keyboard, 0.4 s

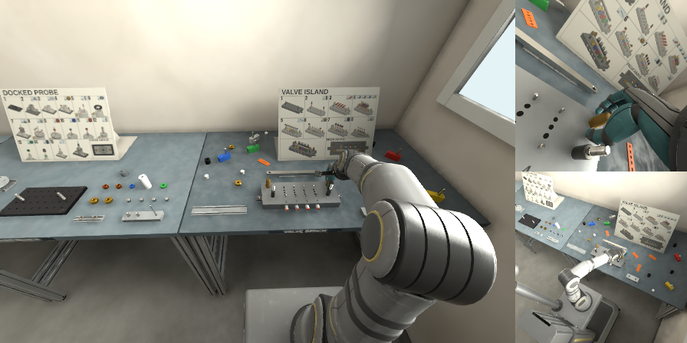R 262 510 468, 0 100 0, 24 0 97, 29, tips 12 18 104, 18 60 105, 3 60 105. Base. Camera 551, 0 69 72, 100 0 0

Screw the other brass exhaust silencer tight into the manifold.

> x9 thumb 0 4 0 index 0 -6 0 middle 0 -6 0
